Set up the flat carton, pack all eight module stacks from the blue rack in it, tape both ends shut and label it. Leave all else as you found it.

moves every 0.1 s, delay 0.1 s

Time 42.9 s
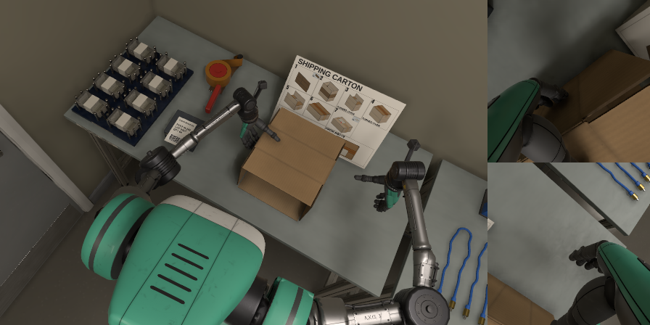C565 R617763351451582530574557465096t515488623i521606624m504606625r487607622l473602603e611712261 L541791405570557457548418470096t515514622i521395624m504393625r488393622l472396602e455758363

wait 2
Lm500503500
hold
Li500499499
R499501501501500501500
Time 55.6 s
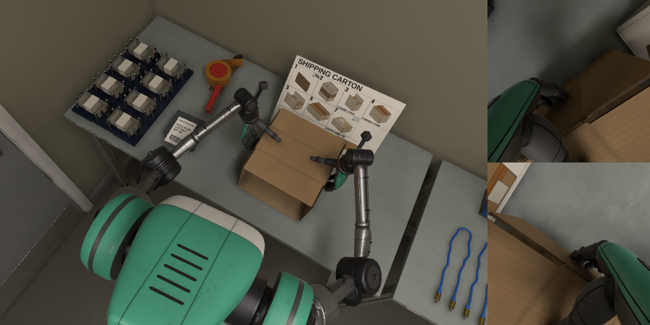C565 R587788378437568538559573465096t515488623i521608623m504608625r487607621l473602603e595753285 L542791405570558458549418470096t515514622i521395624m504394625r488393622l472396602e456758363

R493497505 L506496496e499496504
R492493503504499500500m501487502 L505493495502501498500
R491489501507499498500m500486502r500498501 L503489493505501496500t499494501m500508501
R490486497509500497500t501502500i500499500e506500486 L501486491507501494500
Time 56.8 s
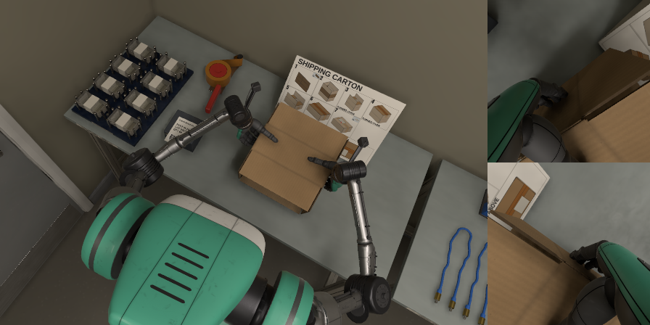C565 R583778375446566553568571481096t515489622i521608623m504609625r487607621l473602603e600754273 L539780402577557471540422452096t515512622i521394624m504392625r488393622l472396602e442762363

Lt500495501
hold
R494499502i500500499m500481501r500498501 Lt500495501m500513502
hold
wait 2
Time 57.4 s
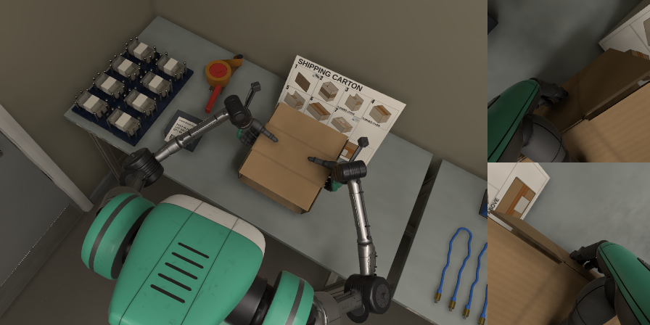C565 R583778375446566553568571481096t516489622i521607623m504607625r487607622l473602603e600754273 L539780402577557471540422452096t515512622i521394624m504392625r488393622l472396602e442761363

Ri500501499m501481502 Lm500514501
hold
Ri500501499 L506499495
Ri500501499 Li500515503
Lm500514502
Rm501480502
Rt499503501 Lm500514502
Ri500502499r501499501
hold
Rm500479502 Lm500515502
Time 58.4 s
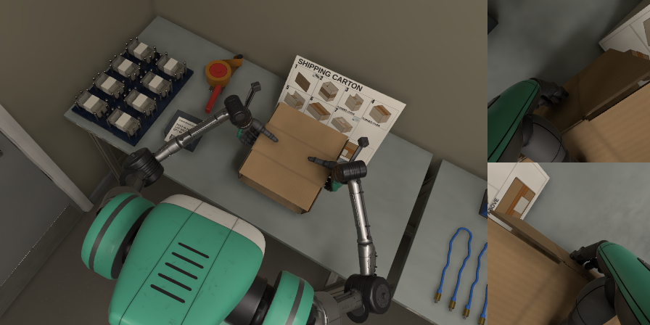C565 R584778374446566552568571481096t516488622i521608623m504607625r488607622l473602603e600754273 L539780402577557471540422452096t515513622i521395624m504393625r488393622l472396602e442761363

hold
Lt499494501
Rt499504501r500498500
hold
hold
Ri501502499m501478503r500499500
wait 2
Rm501477502
hold
Ri500503498 Lt500495501
Ri500503498m500476501
Rt500503500
Lm500516502
hold
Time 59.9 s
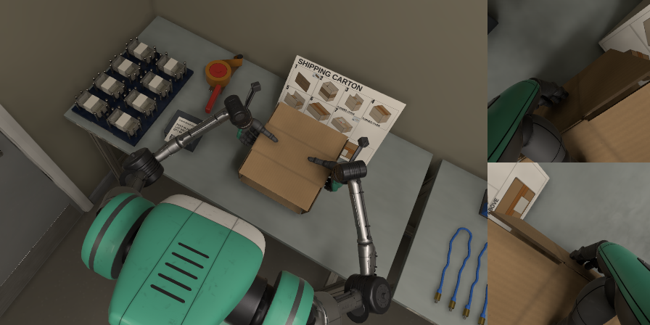C565 R584778374446566552568571481096t515489623i521608623m504608625r488607621l473602603e600754273 L539780402577557471540422452096t515512622i521395624m504393625r488393622l472396602e442761363

Rt500504501m501476501
Rt499504501
Rm501476501
Rm501476501
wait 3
Rm500475501
R493499503502499502500 L506499495500501498500
R492496501504499500500 L504496494502501496500
R490492499507499499500 L503493492505501495500
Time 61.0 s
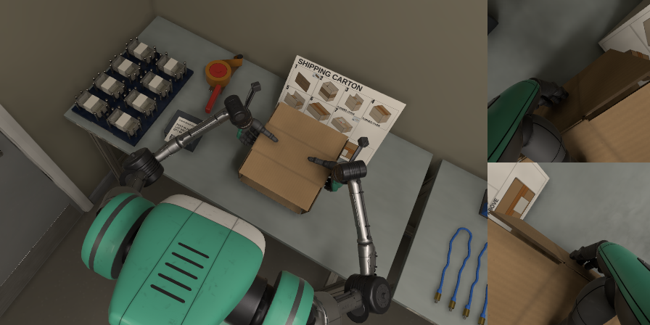C565 R584778374447566552568570481096t515489622i521608623m504607625r488607622l473602603e600754273 L539780402577557471540422452096t515513622i521395624m504393625r488393622l472396602e442761363

R489489497510499497500 L501489490508501493500
R488488496513499496500 L501487489510501492500
R488489495514499495500m501475501 L500488488511501491500
R488490495513499495500 L500490488512501491500m500516501e480507493
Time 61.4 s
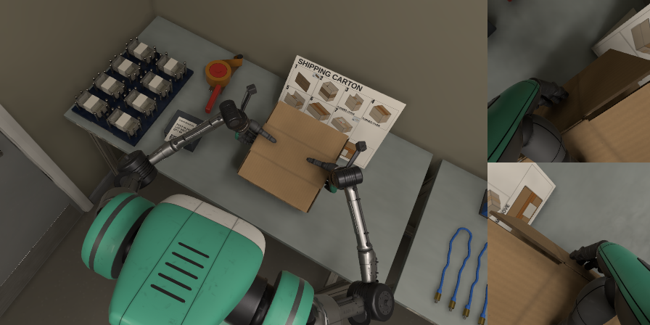C565 R582774373451563560573567489096t515489622i521608623m504607625r488606622l473602603e601754268 L537776400580555477535425443096t515513622i521395624m504393625r488393622l472396602e437764361

R487491496513499495500r500500501 L500492488512502491500
R487492496514499495500 L500493489511502491500
R487494495514498495500e502498479 L500493489511501491500t499494501
R487496495513498495500r500500499 L500494488511501491500
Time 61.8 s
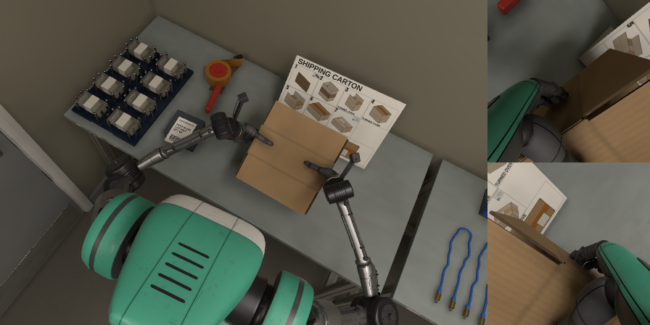C565 R580771370457557570580560499096t515489622i521608623m504607625r488607622l473602603e603754259 L535773398586550486527433431096t516513622i521395624m504394625r488393622l472396602e428766358

R487498495513499495500 L500496489512502491500
R487499495514499495500 L500498490512502491500
R488501496514498494500 L500500490511502491500
R488502496514498494500 L500501490511501491500t499494501
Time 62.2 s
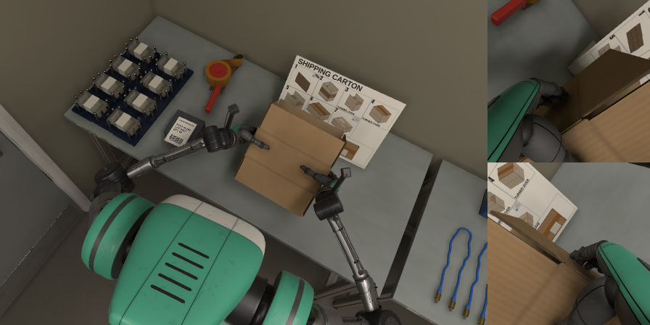C565 R578770368463549579585551509096t515489622i521608623m504607625r487607621l473602603e603753251 L533771396590543494521444420096t516512622i521395624m504394625r488393622l472396602e420769353

R488503496513498495500 L500502489512501491500
R488504496513498495500 L500503489512502492500
R488505497514498495500 L501504490511502492500t499495501
R488507497514498494500e486517484 L501506491511502491500e488507482
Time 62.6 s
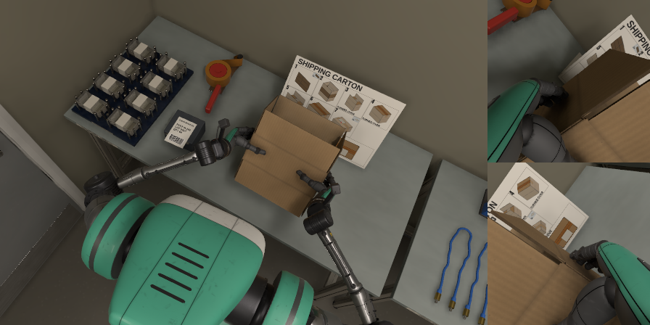C565 R575771366467538586590540517096t515489622i521608623m504607625r487607621l473602603e602754243 L531772394594534500516457411096t515512622i521396624m504394625r488393622l472396602e413772347

R488509497513498494500e480524483 L501508490512502491500
R488510497513498495500e474528482 L501510490512502491500
R489511498514498495500e470530482 L501511490512502491500
R489512498514498494500e465531482 L501512491512502491500
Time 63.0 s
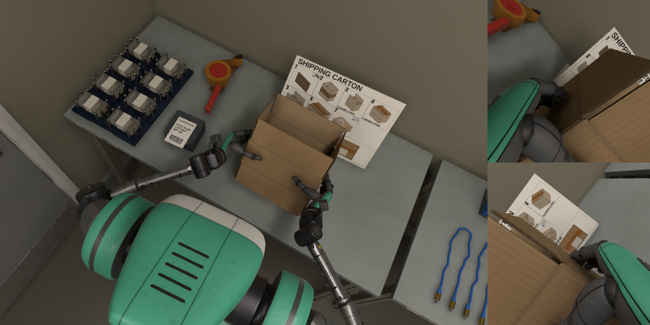C565 R574774364470528591593528522096t515489622i521608623m504607625r487607621l473602603e595762236 L529774392597525504512469406096t515512622i521396624m504394625r488393622l472396602e407775338

R490515499514498494500m502474500e458532482 L502514491511502491500
R490516499513497494500e450533483 L502516492511502491500
R490518499513497494500e441533485 L502517492512502492500m501515501
R490518500513498494500i501502498m501475501e430532490 L502517492512502492500
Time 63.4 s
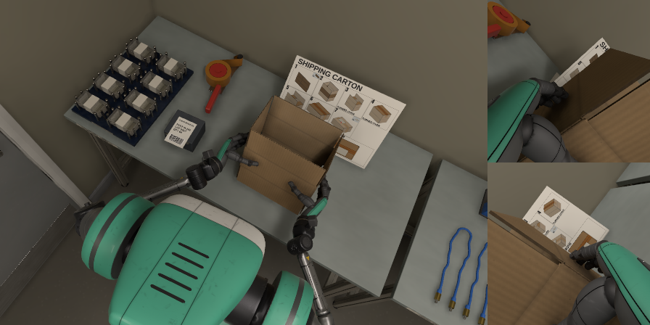C565 R572779362472514595595514526096t515489622i521608623m504607625r488607621l473602603e578774228 L528780391599514508510484402096t515512622i521396624m504394625r488393622l472396602e407781325

R491514501512498495500e429526497 L503513492510502493500
R491512501508498497500e436519502 L504511493507502495500m501514502
R492508501i500503498 L505506494504502497500
L506502495502502498500
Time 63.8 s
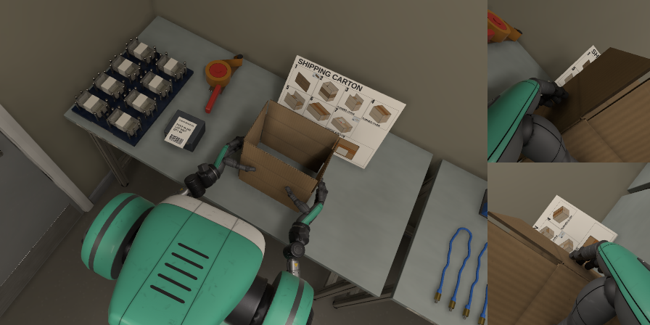C565 R571786361472501596596501527096t515488622i522607623m505606625r488607621l473602603e552784225 L526786390600503509509499400096t515512622i521396624m504394625r488393622l472396602e414787309

R494501503501497500500m500475502
R494500504 L506499496
hold
Ri500503498m500475502 Lt499495501
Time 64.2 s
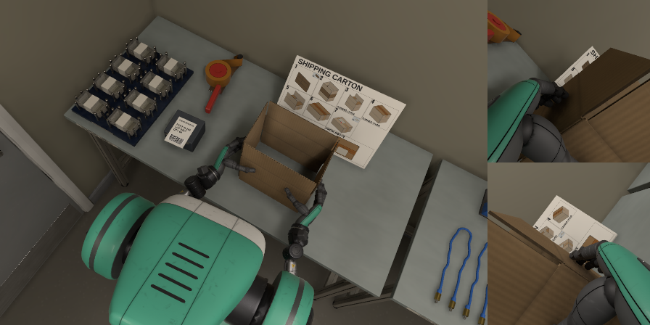C565 R571787361472500596596500528096t515489622i521608623m504606625r488607621l473602603e547785226 L526787390600502509509501400096t515512622i521396624m504394625r488393622l472396602e416788307

Rt501504501
Li499513503
Ri500503498
hold
hold
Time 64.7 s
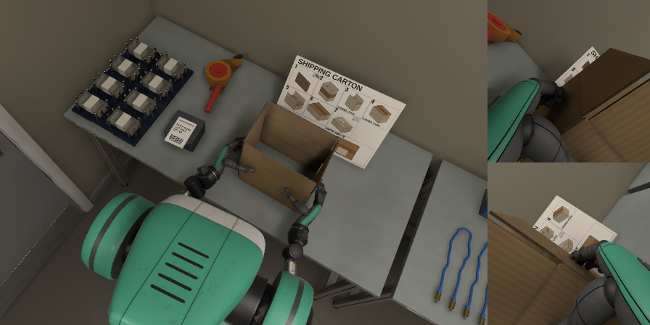C565 R570787361473501596596500527096t515489622i521608623m504606625r488607621l473602603e547785226 L526787390600502510510501400096t515512622i521395624m504394625r488393622l472396602e416788307

hold
hold
Rm501476502
hold
hold
Rt501504501i501504498 Lt500495501m501514501
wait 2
Lt499495501
hold
Ri500503498
Ri500503498m501475502
Ri500503498 Li500513503
L506499496
R494500503e494502503 L507500495
R494502504 L507501495
R493504504e485503505 L506502495
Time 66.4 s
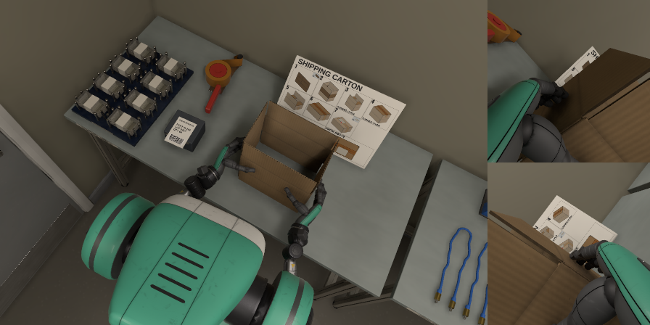C565 R570787361473501596596500527096t515489623i521608623m504607625r488607621l473602603e546785226 L526787390600502510510501400096t516512622i521395624m504394625r488393622l472396602e416788307

R494503503e486503504 L505502496t498495501m500513502
R495501501e488502503 L504501496
R496500501 L502501497t499495501
R498500500i500503498e496500501 L501500498
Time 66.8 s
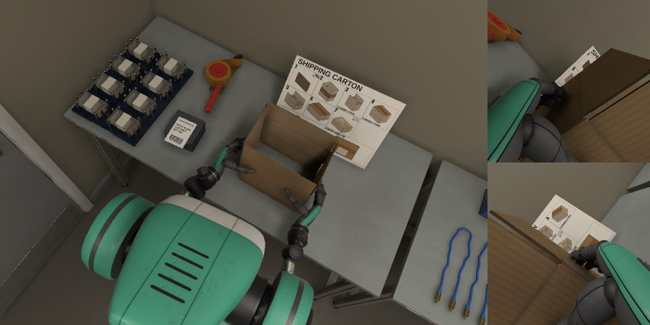C565 R571788361472501596596500528096t515489623i521608623m504606626r488607621l473602603e539786227 L526788389600502509509501400096t515512622i522396624m505394625r488393622l472396602e417788306

R499500499i500499500m501476501 L500500499
R499499498m501478500e498499499 L499500499
R500499498m501481500 L497500499i499512503
R501499497t499505501i500502499m500483500 L496500498m500510501
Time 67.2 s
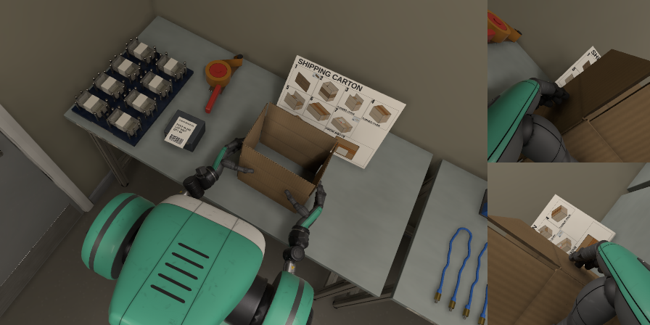C565 R571789360471500596596500529096t516488622i521604625m505601627r488607621l473602603e537786227 L525788389600501509509501400096t515512622i522398625m504396626r488393622l472396602e416788306

R501499496t499505501m500486500 L497499498i499509502m500507500
R500498497m500490500 L498498498t500497501m500503500
Rm500494500 L499498498i499506501m499500499
Rm500497500 Lt501502501m499498500
